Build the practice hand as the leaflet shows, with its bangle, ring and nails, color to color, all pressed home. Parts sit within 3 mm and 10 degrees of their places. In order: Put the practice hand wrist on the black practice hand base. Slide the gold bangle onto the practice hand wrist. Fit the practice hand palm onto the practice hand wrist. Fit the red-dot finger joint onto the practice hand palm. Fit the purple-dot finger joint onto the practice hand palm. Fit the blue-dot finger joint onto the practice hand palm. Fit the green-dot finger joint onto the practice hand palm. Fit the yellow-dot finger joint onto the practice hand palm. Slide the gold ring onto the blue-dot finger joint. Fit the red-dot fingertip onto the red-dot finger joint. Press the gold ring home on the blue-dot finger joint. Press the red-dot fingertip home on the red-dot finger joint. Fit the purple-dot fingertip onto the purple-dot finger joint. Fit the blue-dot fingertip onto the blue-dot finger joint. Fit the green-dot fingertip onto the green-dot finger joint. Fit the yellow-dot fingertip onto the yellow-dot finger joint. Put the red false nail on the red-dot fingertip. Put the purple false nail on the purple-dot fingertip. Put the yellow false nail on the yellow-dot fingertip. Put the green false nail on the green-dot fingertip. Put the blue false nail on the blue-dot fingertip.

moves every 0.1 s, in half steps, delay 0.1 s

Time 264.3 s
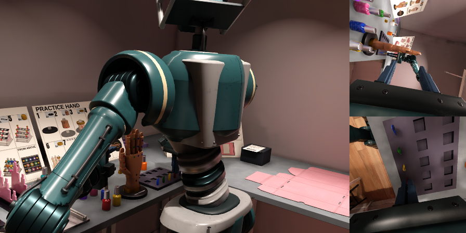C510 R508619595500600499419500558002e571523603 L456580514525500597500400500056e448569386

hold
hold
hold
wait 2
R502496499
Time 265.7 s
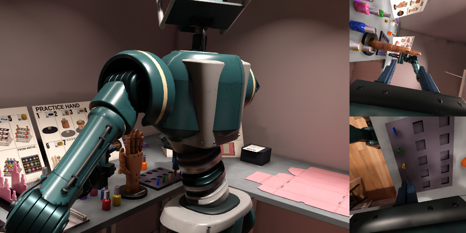C510 R508615595500600499419500558002e573522602 L456580514525500597500400500056e448569386

hold
R499490502
R498480501
R498464501
R498448499
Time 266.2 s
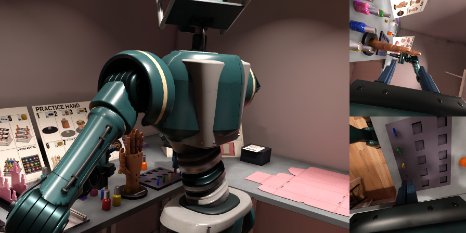C510 R508612595500600499419500558002e575521601 L456580514525500597500400500056e448569386

R495430495
R495418488
R485412479502500501500
R477410471502502501500
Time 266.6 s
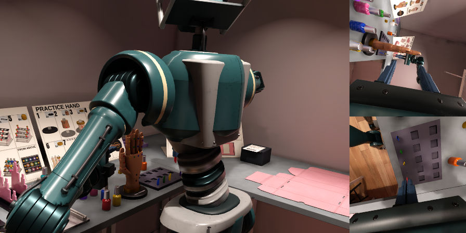C510 R507596593499600500419500558002e579519600 L456580514525500597500400500056e448569386

R470410465501502502500
R468414463
R467420458e461472515 Le500502500
R463424453500502500500
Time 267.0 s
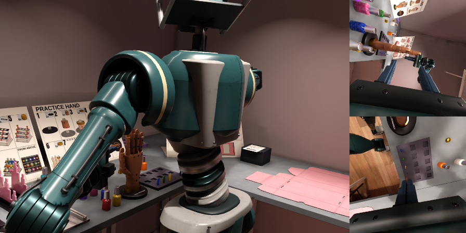C510 R501579587498600501419498559002e576517601 L456580514525500597500400500056e448569386

R455432445
R446438436500500500500
R445442432
R447446432e412450504
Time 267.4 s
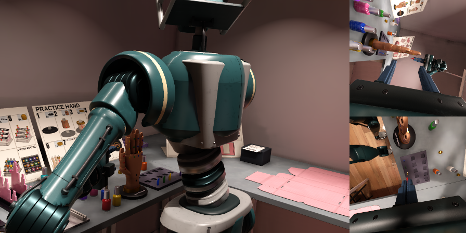C510 R490563574498600501420497560002e557507606 L456580514525500597500400500056e448569386

R447456432e410450495
R444468431e406456490
R440482428
R438496428
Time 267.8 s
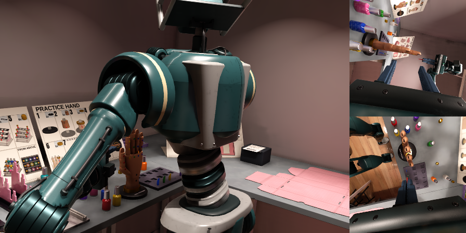C510 R478554559498600501420497560002e536497604 L456580514525500597500400500056e448569386

R440504428
R442508431
R447518441
R458530456e439500474
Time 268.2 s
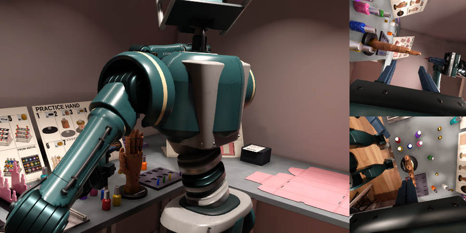C510 R466555544498600501420498560002e515495597 L456580514525500597500400500056e448569386

R474540474
R485546488
R493544494
R496540499
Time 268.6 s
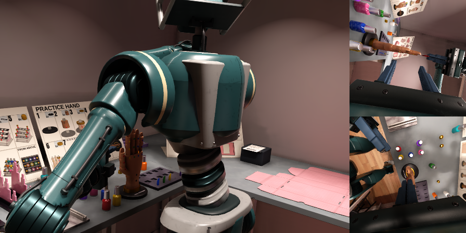C510 R460564539498600501420498560002e509498595 L456580514525500597500400500056e448569386

R499536502
R503534503
R504532501
R502526501
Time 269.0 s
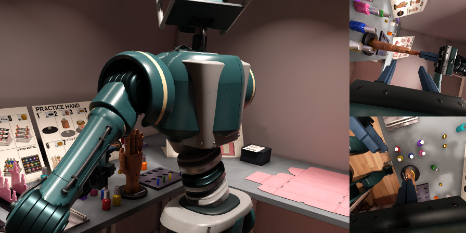C510 R460572539498600501420497560002e508502596 L456580514525500597500400500056e448569386

R500520500
R500514500
hold
hold
